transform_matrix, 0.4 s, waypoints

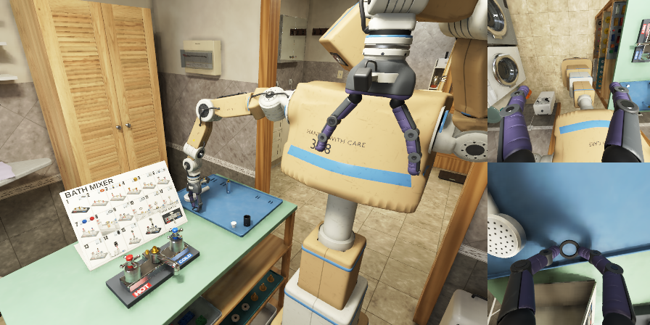R 98 -659 21, 0 0 -100, 23 97 0, 29, tips 0 -23 146, 0 23 147. L 386 120 595, 1 0 -100, 0 -100 0, 126, tips 0 75 146, 0 -74 147. Base. Camera 832 220 759, -72 -57 -40, -62 78 1
right matrix: -0.973 0.231 -0.004 0.098 0.231 0.973 -0.003 -0.659 0.003 -0.003 -1.000 0.021; gripper: 0.029; thumb: 0.000 -0.023 0.146; index: 0.000 0.023 0.147
left matrix: 1.000 -0.002 0.014 0.386 -0.002 -1.000 -0.001 0.120 0.014 0.001 -1.000 0.595; gripper: 0.126; thumb: 0.000 0.075 0.146; index: 0.000 -0.074 0.147
base: 0.000 0.000 0.000

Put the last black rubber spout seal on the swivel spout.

right matrix: -0.973 0.230 -0.005 0.098 0.230 0.973 -0.003 -0.658 0.004 -0.004 -1.000 0.020; gripper: 0.008; thumb: 0.000 -0.016 0.144; index: 0.000 0.013 0.144
left matrix: 1.000 -0.002 0.013 0.387 -0.002 -1.000 -0.001 0.120 0.013 0.001 -1.000 0.595
